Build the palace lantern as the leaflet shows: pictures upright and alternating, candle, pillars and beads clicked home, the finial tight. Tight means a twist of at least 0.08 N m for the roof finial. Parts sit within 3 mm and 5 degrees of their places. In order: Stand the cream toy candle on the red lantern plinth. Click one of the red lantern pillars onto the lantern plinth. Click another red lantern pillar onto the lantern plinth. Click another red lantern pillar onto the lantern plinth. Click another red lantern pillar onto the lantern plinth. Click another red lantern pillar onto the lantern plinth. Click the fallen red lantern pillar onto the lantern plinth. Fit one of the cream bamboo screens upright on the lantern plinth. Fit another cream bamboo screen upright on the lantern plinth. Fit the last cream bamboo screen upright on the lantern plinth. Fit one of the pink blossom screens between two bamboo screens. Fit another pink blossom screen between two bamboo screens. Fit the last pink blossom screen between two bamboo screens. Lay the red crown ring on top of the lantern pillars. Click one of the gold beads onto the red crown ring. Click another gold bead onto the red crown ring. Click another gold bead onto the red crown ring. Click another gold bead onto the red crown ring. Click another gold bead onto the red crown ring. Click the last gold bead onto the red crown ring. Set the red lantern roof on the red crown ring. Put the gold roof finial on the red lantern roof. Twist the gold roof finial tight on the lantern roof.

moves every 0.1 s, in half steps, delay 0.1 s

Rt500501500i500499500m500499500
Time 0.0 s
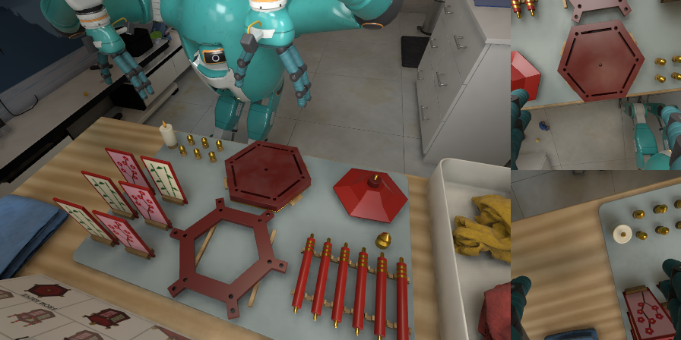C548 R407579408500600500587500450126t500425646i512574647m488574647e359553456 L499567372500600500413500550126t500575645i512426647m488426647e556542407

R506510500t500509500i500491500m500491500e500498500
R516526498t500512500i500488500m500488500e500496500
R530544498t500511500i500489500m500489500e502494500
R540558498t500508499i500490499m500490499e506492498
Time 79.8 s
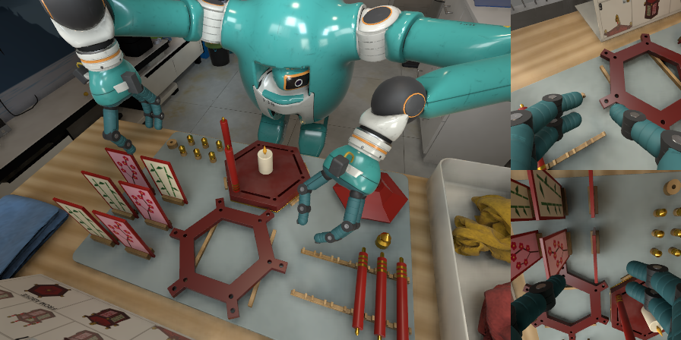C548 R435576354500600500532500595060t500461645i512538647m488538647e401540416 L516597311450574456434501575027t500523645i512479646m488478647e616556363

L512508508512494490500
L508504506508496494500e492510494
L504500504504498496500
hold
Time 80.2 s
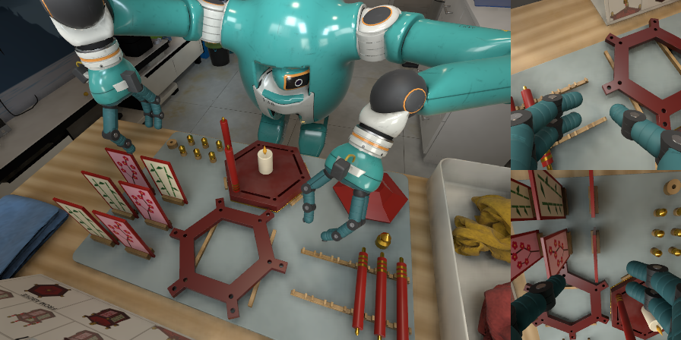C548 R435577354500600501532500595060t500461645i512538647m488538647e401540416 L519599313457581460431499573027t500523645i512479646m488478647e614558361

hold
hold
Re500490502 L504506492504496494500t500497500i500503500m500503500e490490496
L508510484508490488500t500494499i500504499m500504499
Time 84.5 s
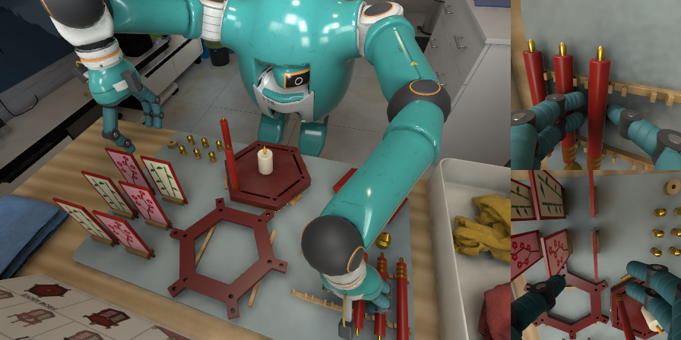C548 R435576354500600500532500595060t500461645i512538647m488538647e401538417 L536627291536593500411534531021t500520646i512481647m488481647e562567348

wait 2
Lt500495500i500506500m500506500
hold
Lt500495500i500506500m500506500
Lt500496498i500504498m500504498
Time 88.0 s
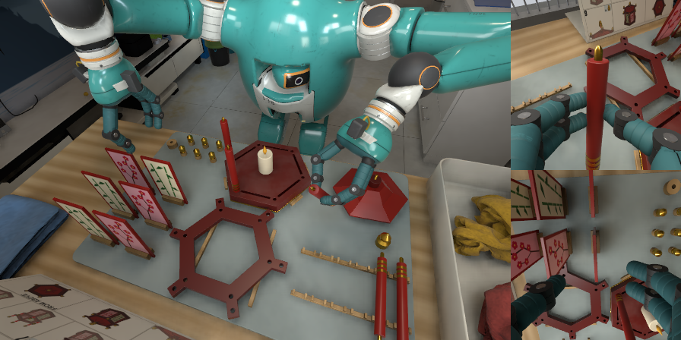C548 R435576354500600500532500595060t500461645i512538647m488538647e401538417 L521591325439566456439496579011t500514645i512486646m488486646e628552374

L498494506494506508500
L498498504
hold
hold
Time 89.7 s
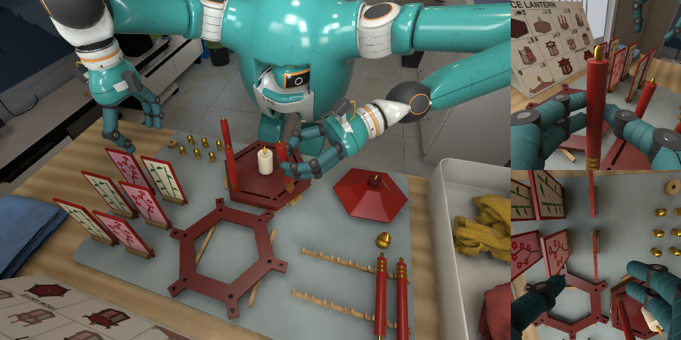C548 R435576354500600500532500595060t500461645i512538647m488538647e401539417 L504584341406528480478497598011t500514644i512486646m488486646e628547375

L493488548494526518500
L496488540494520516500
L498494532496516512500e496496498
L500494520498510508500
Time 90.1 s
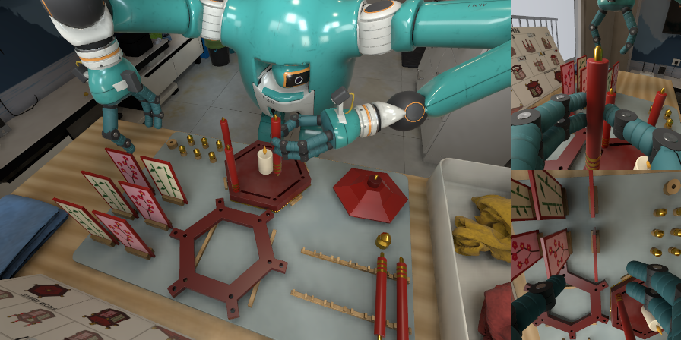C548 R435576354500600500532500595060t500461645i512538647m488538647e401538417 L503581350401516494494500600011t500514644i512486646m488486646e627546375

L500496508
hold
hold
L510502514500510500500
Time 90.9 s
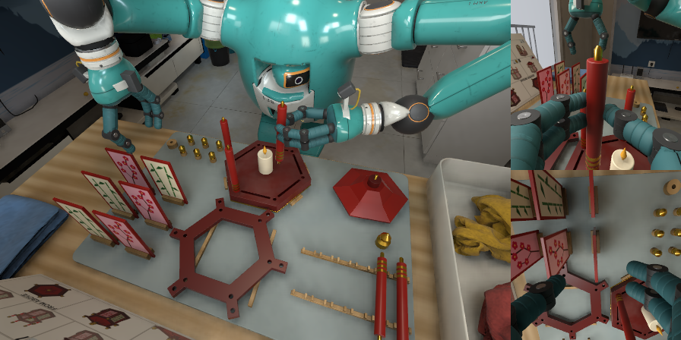C548 R435576354500600500532500595060t500461645i512538647m488538647e401538417 L508580361402512513513501599011t500514644i512486646m488486646e629544378

L497516580500538498500
L479520584500538498500
L467520582500536500500e447496451
L449524577500528500500
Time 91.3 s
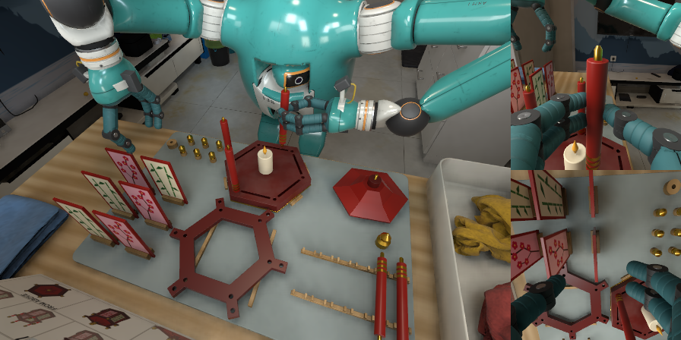C548 R435576354500600500532500595060t500461645i512538647m488538647e401538417 L506584379409512539540501592011t500514644i512486646m488486646e623544371

L437528567500518500500
L437532557500512500500
L446532543500510500500
L468530524
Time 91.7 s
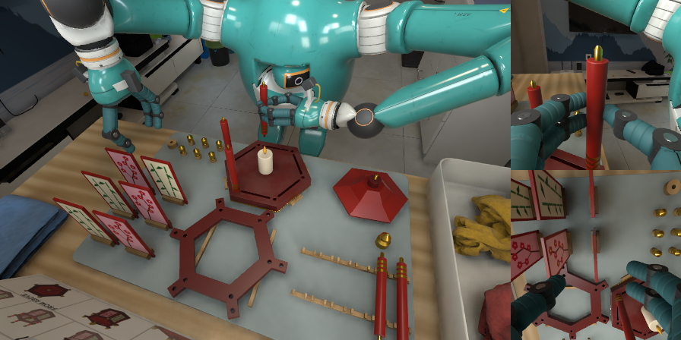C548 R435576354500600500532500595060t500461645i512538647m488538647e401538417 L495590391415512551551501586011t500514644i512486646m488486646e611547362

L490528508
L500524502500500500500
L502518500
L500514500
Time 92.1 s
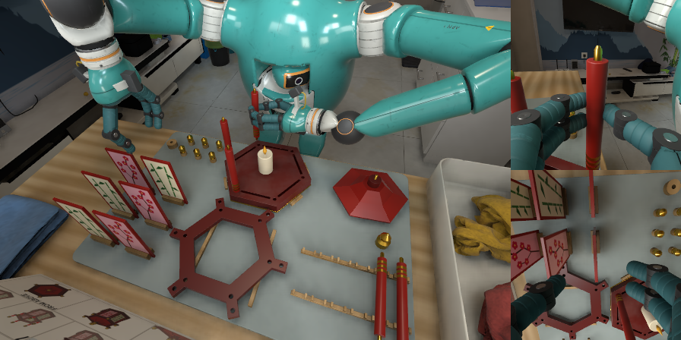C548 R435576354500600500532500595060t500461645i512538647m488538647e401538417 L491596395416512553553501585011t500514644i512486646m488486646e605552357

L500508498
hold
hold
hold
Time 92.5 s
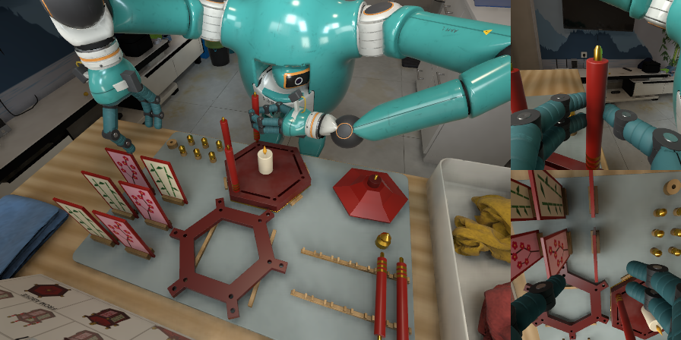C548 R435576354500600500532500595060t500461645i512538647m488538647e401538417 L491597394416512553553501585011t500514644i512486646m488486646e605553357

L500502502500500498500
L500506502498500496500
L500506502496500496500
L500506502
L500504500498500498500
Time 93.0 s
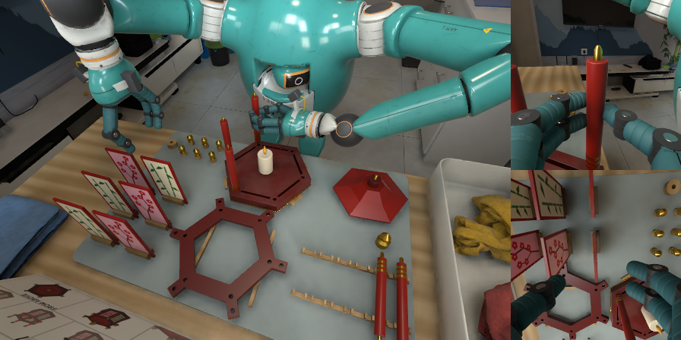C548 R435576354500600500532500595060t500461645i512538647m488538647e401538417 L491598395416515553553501585011t500514644i512486646m488486646e605552357

L500502500
hold
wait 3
L500502500
hold
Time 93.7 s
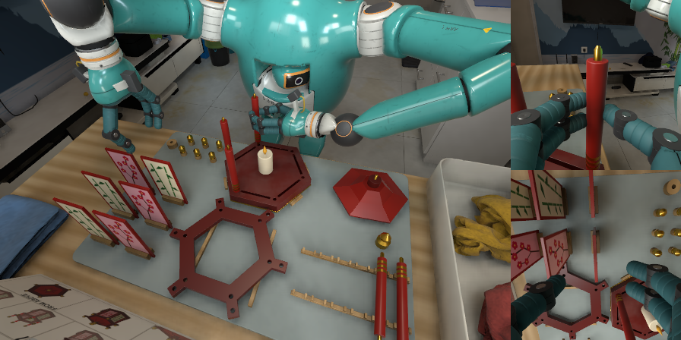C548 R435576354500600500532500595060t500461645i512538647m488538647e401538417 L491599395416516552553501585011t500514644i512486646m488486646e605552357

L500502500
L500504500
hold
L500502500
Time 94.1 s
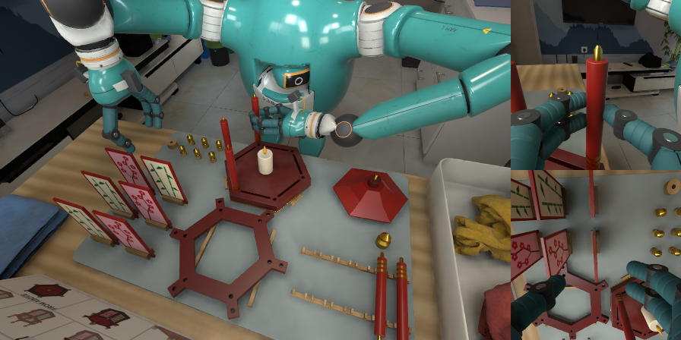C548 R435576354500600500532500595060t500461645i512538647m488538647e401538417 L491600395416516552553501585011t500514644i512486646m488486646e605553357

L500502498
L500504498
L500504500
hold
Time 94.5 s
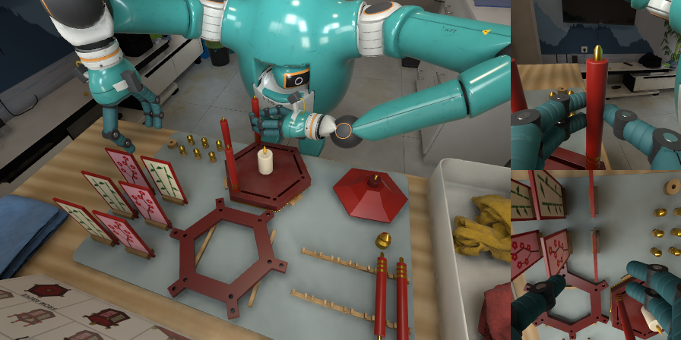C548 R435576354500600500532500595060t500461645i512538647m488538647e401538417 L491600395416516552553501585011t500514644i512486646m488486646e604553357

L500502500
L500504500
L500504500
L500502500
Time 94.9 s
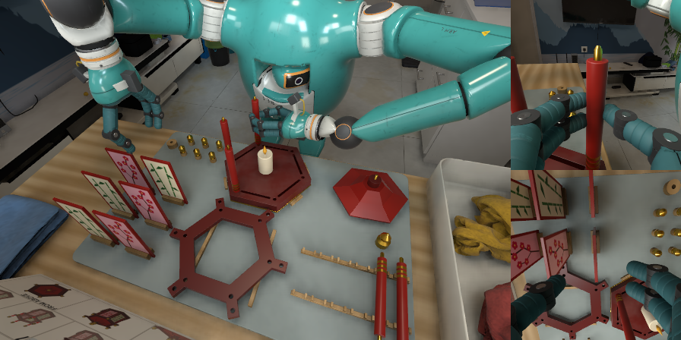C548 R435576354500600500532500595060t500461645i512538647m488538647e401538417 L491601395416516552553501585011t500514644i512486646m488486646e604554357

hold
hold
L500502500
L500504500
L500504500
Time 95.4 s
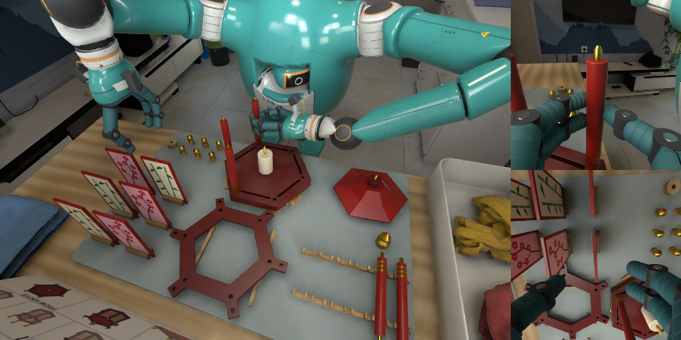C548 R435576354500600500532500595060t500461645i512538647m488538647e401538417 L491601395416516552553501585011t500514644i512486646m488486646e604554357

L500504500
L500504500
L500504500
L500504500
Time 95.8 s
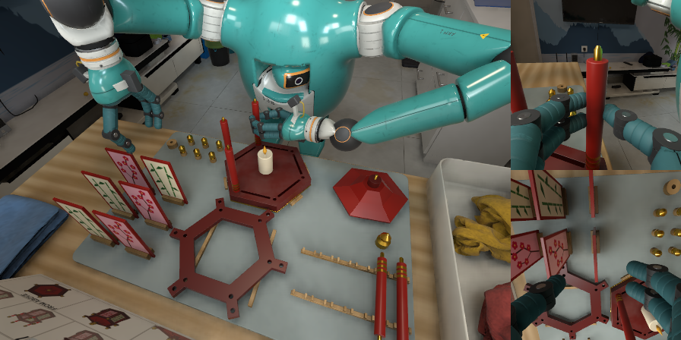C548 R435576354500600500532500595060t500461645i512538647m488538647e401538417 L491602395416516552553501585011t500514644i512486646m488486646e604555356

L500504500
L500504500
L500504500
L500506500
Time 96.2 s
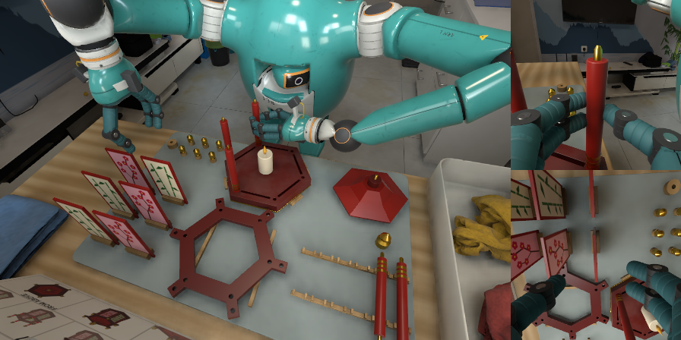C548 R435576354500600500532500595060t500461645i512538647m488538647e401538417 L491603395416516553553501585011t500514644i512486646m488486646e604555356

L500506500
L500506500
L500500500
hold
hold
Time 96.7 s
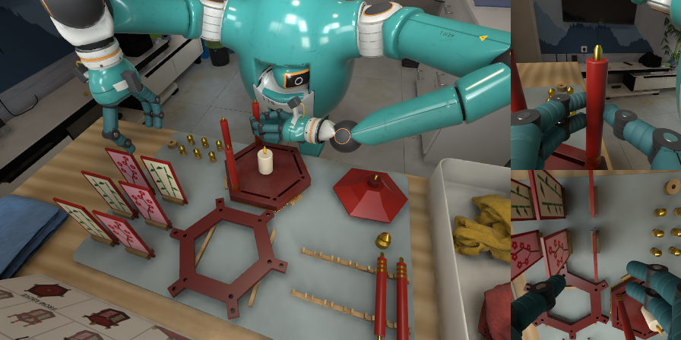C548 R435576354500600500532500595060t500461645i512538647m488538647e401538417 L492603395416516552553501585011t500514644i512486646m488486646e604555356

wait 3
L500498500
L500496500
hold
Le496494500
hold
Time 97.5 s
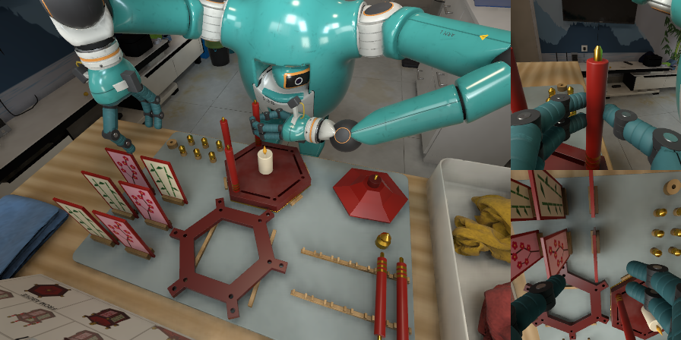C548 R435576354500600500532500595060t500461645i512538647m488538647e401538417 L492603395416516552553501585011t500514644i512486646m488486646e604555356

hold
L500498502
hold
hold
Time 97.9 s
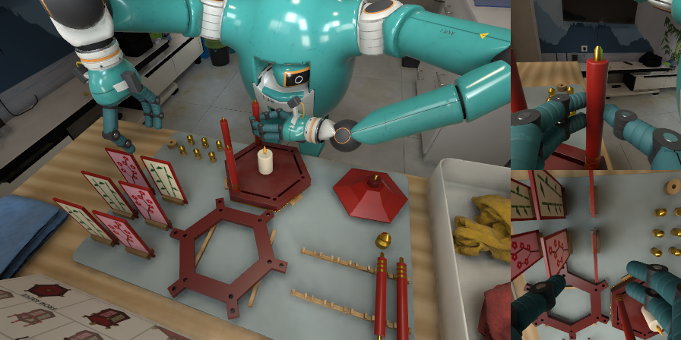C548 R435576354500600500532500595060t500461645i512538647m488538647e401538417 L491603395416516552553501585011t500514644i512486646m488486646e604554356

L500500500
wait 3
Lt500485493i500513495m500513495
Lt500497499i500502499m500502499
Lt500501500i500499500m500499500
Lt500502500i500498500m500498500
Lt500503500i500497500m500497500
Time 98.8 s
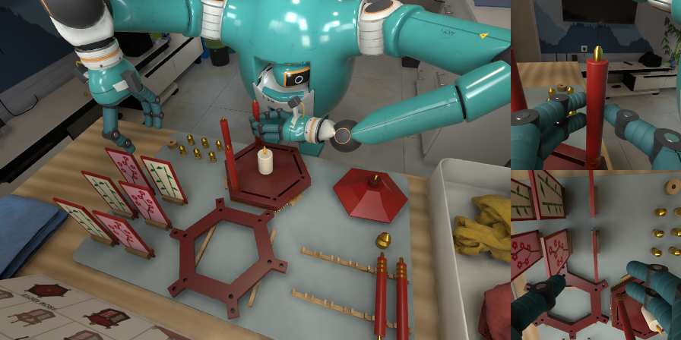C548 R435576354500600500532500595060t500461645i512538647m488538647e401538417 L492603395416516553553501585015t500516645i512484647m488484647e604554356

Lt500505500i500495500m500495500
Lt500505500
hold
Li500498500
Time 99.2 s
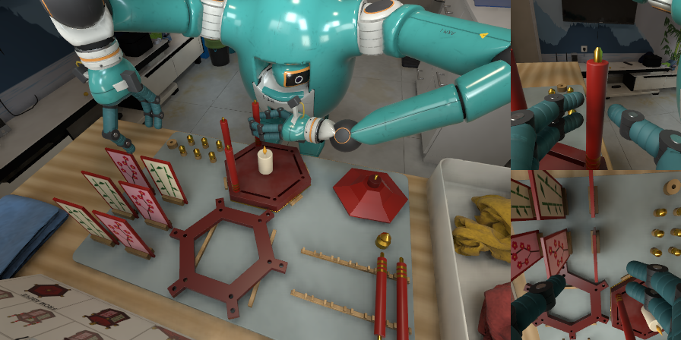C548 R435576354500600500532500595060t500461645i512538647m488538647e401538417 L491603395416516553553501585024t500521645i512480647m488480647e604554356

Lt500501501
L502498500
L508488496
L516478490
L524472484
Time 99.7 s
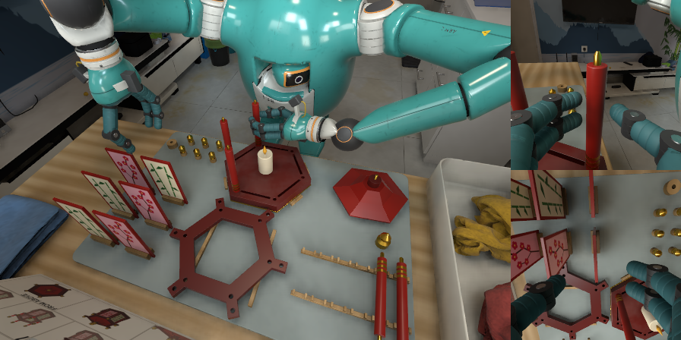C548 R435576354500600500532500595060t500461645i512538647m488538647e401538417 L493601394416516552553501585027t500523646i512478647m488479647e604553357

L530468474502496500500
L538460460504488502500
L543458446504480504500
L543460434502474504500
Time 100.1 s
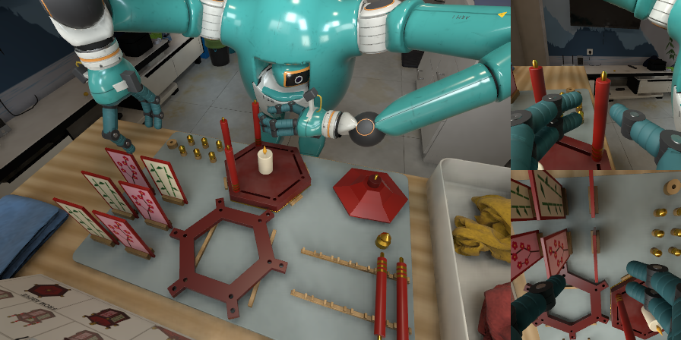C548 R435576354500600500532500595060t500461645i512538647m488538647e401538417 L501592385412514545546500589027t500523646i512478647m488479647e616546365

L537468426502472504500
L529476420500468502500
L523482416500466500500
L521484416500464500500
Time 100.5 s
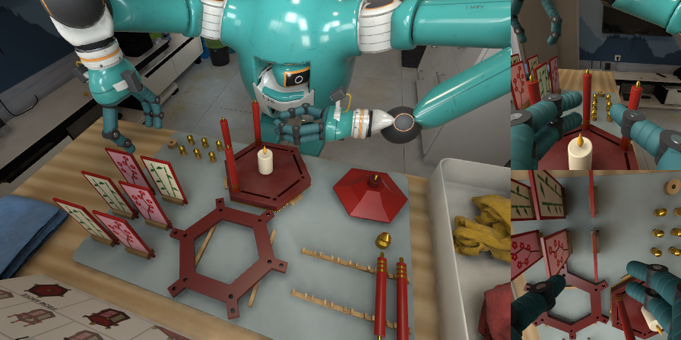C548 R435576354500600500532500595060t500461645i512538647m488538647e401538417 L508587368404512524524500597027t500523646i512478647m488479647e627544375

L519488420500466500500
L517490428500470500500
L513492444500476500500
L508494464500484500500
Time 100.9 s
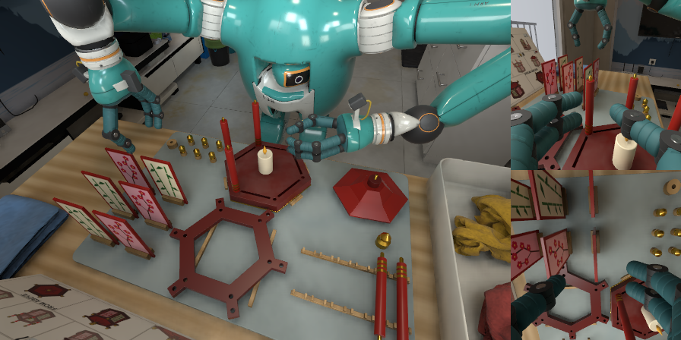C548 R435576354500600500532500595060t500461645i512538647m488538647e401538417 L511585353401513504504500600027t500523646i512478647m488479647e630545378

L504496480500492500500
hold
hold
hold
L500500500500498500500
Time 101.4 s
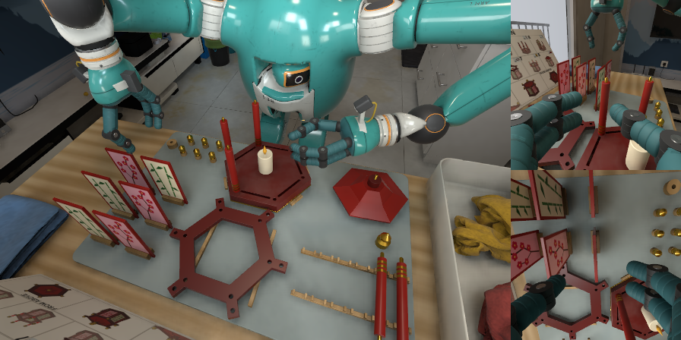C548 R435576354500600500532500595060t500461645i512538647m488538647e401538417 L512584349401513499499500600027t500523646i512478647m488479647e631545379

L498502494
L496504482500494496500
L492506468498488492500
L490508456498484488500
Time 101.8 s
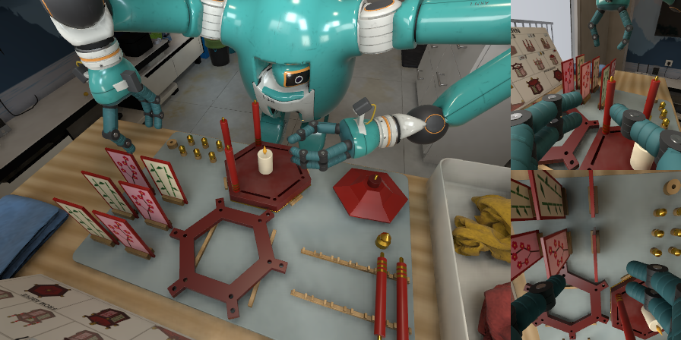C548 R435576354500600500532500595060t500461645i512538647m488538647e401538417 L511585345401515494494501600027t500523646i512478647m488479647e630545378

L489510446500480486500
L489510436500474484500
L491514430500470480500
L495514426502468478500
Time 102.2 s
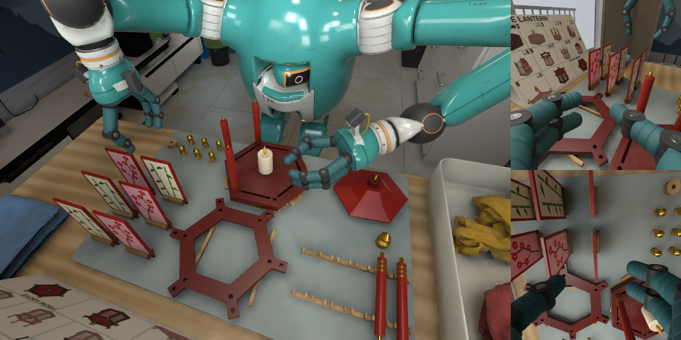C548 R435576354500600500532500595060t500461645i512538647m488538647e401538417 L508588332407527477476503597027t500523646i512478647m488479647e627545375

L501512426506468476500
L507514430510466476500
L511510436510466476500e482512480
L517516446514468474500e484518480
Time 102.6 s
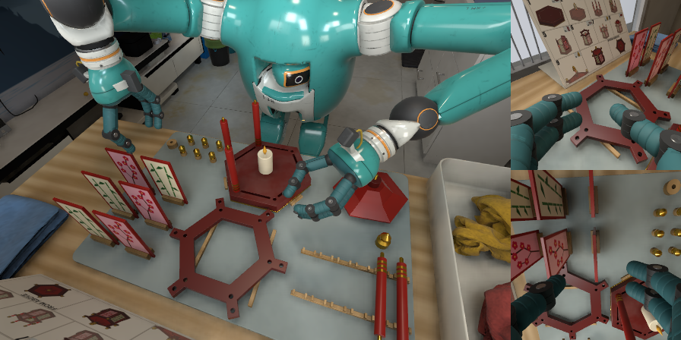C548 R435576354500600500532500595060t500461645i512538647m488538647e401537417 L509591318419542460457503590027t500523646i512478647m488479647e624547371

L522516460518470474500e484520480
L526516470520472476500e484520482
L526518482520476478500e484522482
L526516492522480478500e486520484
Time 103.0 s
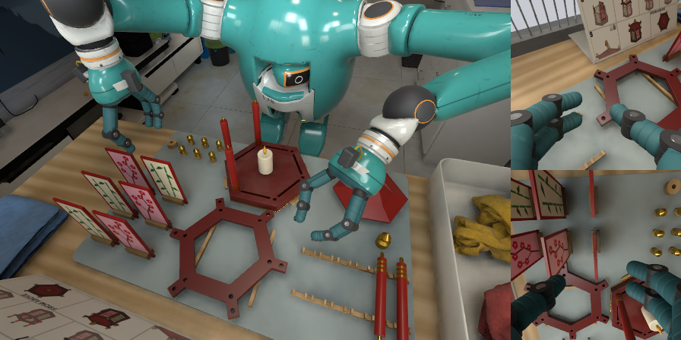C548 R435577354500600501532500595060t500461645i512538647m488538647e401538417 L515595310438562452439501579027t500523646i512478647m488479647e620551367

L526510500520484480500e488516486
Re500506496 L524512506520488484500e488518488
L520508508518490486500e492514492
L516504508514492488500e490510492
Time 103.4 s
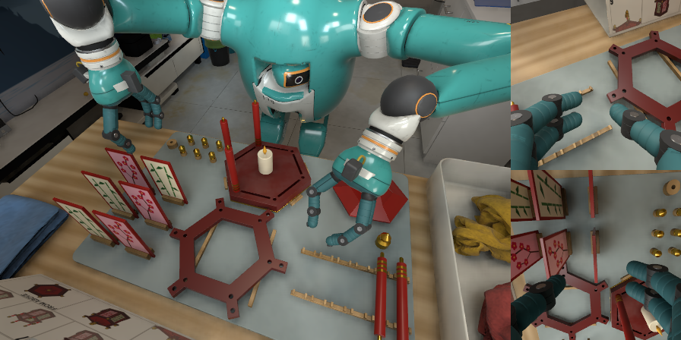C548 R435576354500600500532500595060t500461645i512538647m488538647e401538417 L520597310452576456431498572027t500523646i512478647m488479647e618556364

L512508508510496492500
L508504504506498496500
hold
hold
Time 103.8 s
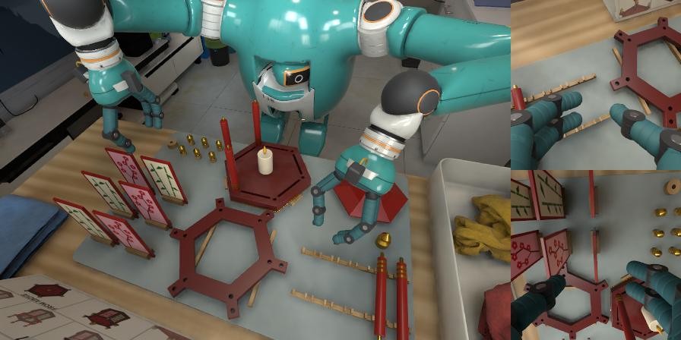C548 R435576354500600500532500595060t500461645i512538647m488538647e401538417 L523599311458581460429498570027t500523646i512478647m488479647e617557364

hold
Re500508498 L504504494504496494500t500497500i500501500m500501500e490508492
L510510486508490488500t500491497i500506498m500506498
L514516478510484482500t500496499i500503500m500502500
L516516472512482478500t500491497i500507498m500507498
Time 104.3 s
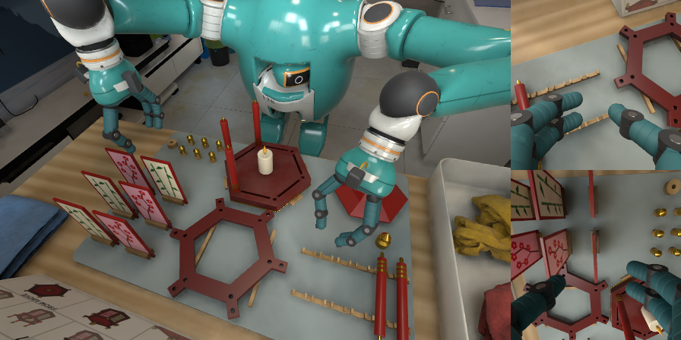C548 R435577354500600501532500595060t500461645i512538647m488538647e401539417 L524600310463584461426499568022t500519645i512480646m488480646e615558362

L518522470514480476500t500503501i500500501m500499501
L520522468514480474500i500499501m500499501
L520522468514480474500
L520522468514480474500
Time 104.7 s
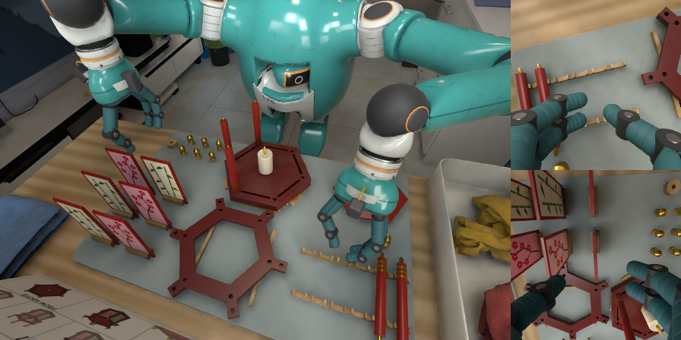C548 R435576354500600500532500595060t500461645i512538647m488538647e401539417 L529605303486593467417507555019t500518645i512482646m488482646e602559355

L520522470514480474500
L518522470514480476500
L520522470514480476500
L522522468514480474500
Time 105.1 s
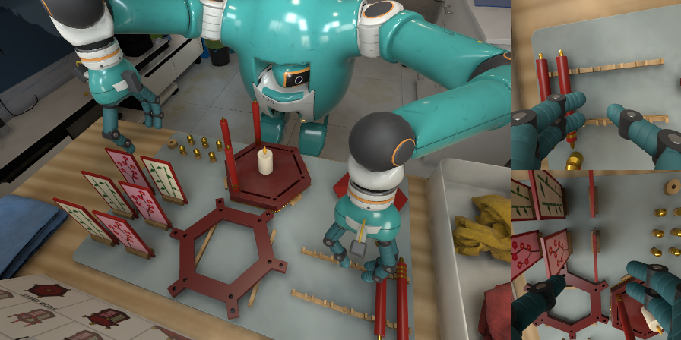C548 R435576354500600500532500595060t500461645i512538647m488538647e401539417 L534610296508597477412517544020t500519645i512482647m488482647e590560351

L522522468514480474500
L518522470512482476500
L518526476510484480500
L520530480508488484500
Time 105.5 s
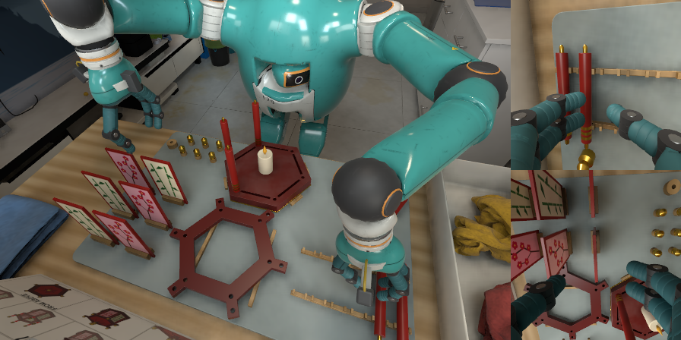C548 R435576354500600500532500595060t500461645i512538647m488538647e401539417 L539615290528596490411530534020t500519645i512482647m488482647e575561348

L518534488504494490500
L514534494502498496500
L510524498
L506514498
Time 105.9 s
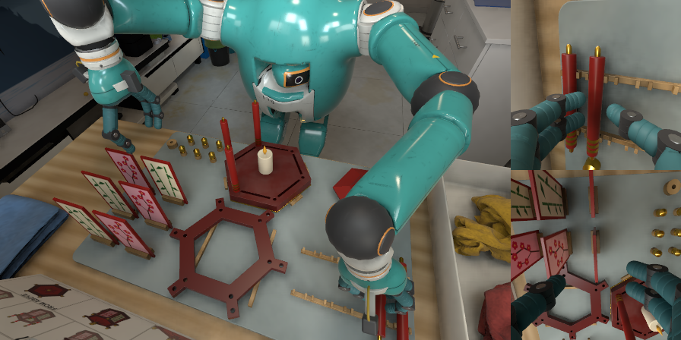C548 R435576354500600500532500595060t500461645i512538647m488538647e401539417 L542621288534594494411534531020t500519645i512482647m488482647e571564348

hold
hold
hold
L500502502
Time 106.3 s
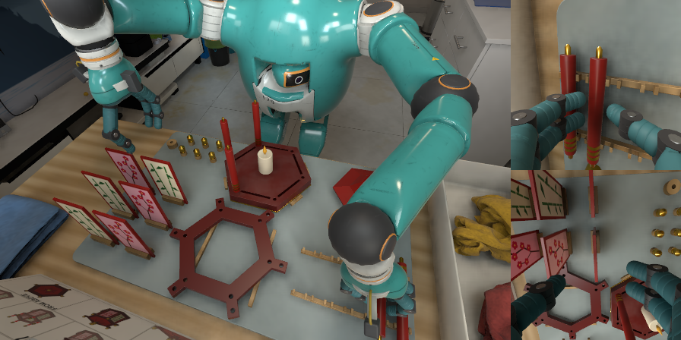C548 R435576354500600500532500595060t500461645i512538647m488538647e401539417 L543623288534594494411534531020t500519645i512482647m488482647e572565348

L502506502
L504508500
L504510500
L504510500
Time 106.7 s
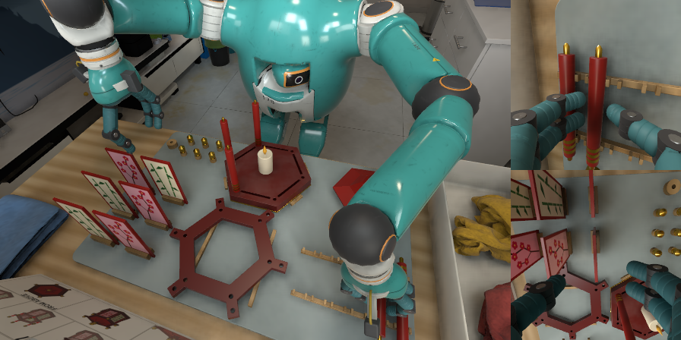C548 R435576354500600500532500595060t500461645i512538647m488538647e401539417 L543624288534594494411534531020t500519645i512482647m488482647e572565348

L504510500
L504510498
L504510500
L504508500
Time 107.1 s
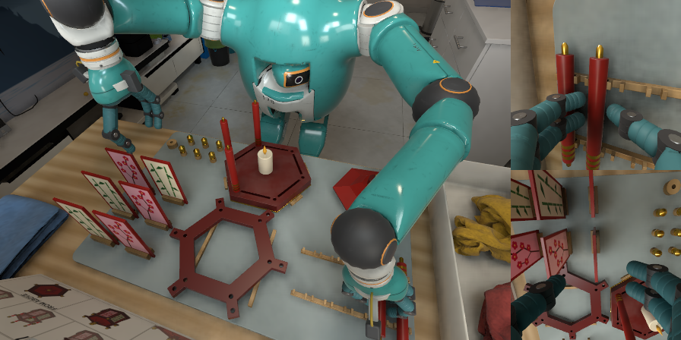C548 R435576354500600500532500595060t500461645i512538647m488538647e401539417 L544626288534594494411534531020t500519645i512482647m488482647e573566348

L502506500
L502504500
hold
L500502500
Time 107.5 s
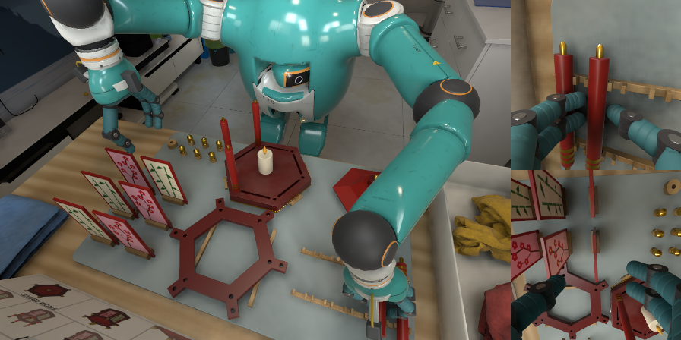C548 R435576354500600500532500595060t500461645i512538647m488538647e401539417 L545627288534594494411534531020t500519645i512482647m488482647e573567348

hold
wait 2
Lt500496500i500505500m500505500
hold
Lt500496500i500505500m500505500
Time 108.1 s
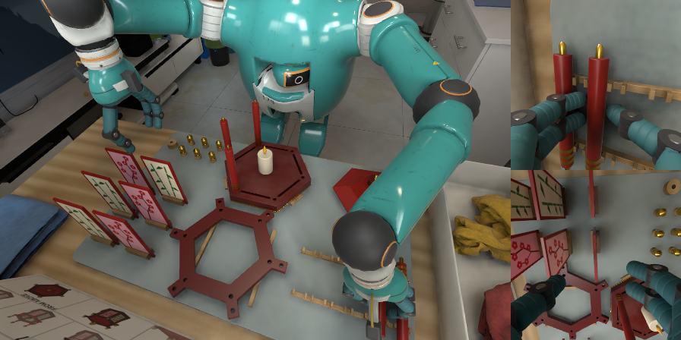C548 R435576354500600500532500595060t500461645i512538647m488538647e401539417 L545627288534594494411534531017t500518645i512484647m488484647e573567348

Li500503499m500503499
Lt500488495i500510496m500510496
Lt500478489i500518492m500517492
Lt500474486i500521490m500521490
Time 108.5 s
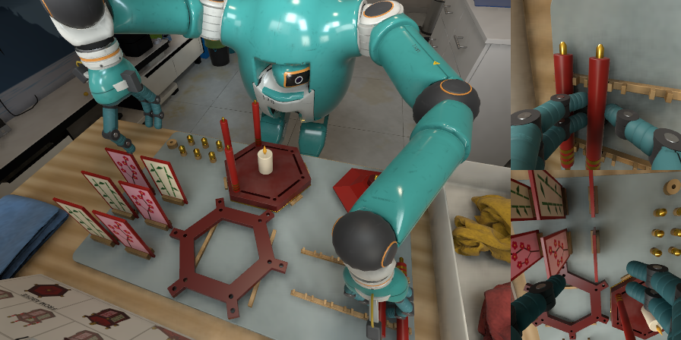C548 R435576354500600500532500595060t500461645i512538647m488538647e401539417 L545627288534594494411534531013t500516645i512486647m488486647e573567348

Lt500476487
Lt500475487i500521490
hold
hold
L496486500
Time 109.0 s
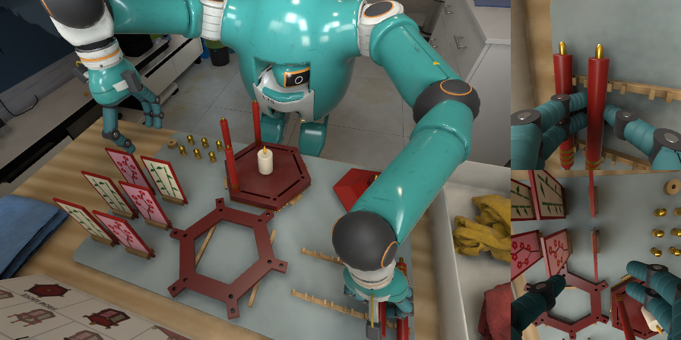C548 R435576354500600500532500595060t500461645i512538647m488538647e401539417 L545627288534594494411534531011t500515644i512486646m488486646e573567348

L490472502
L482456508496502504500
L474444514494506508500
L468432522490512516500
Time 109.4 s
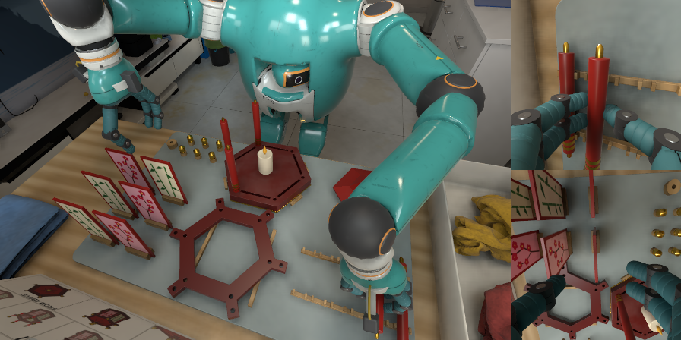C548 R435576354500600500532500595060t500461645i512538647m488538647e401539417 L541619289531595491411532532011t500515644i512486646m488486646e575563348

L464428530486516522500
L464430534484518526500
L466436534484520526500
L472454532484520526500
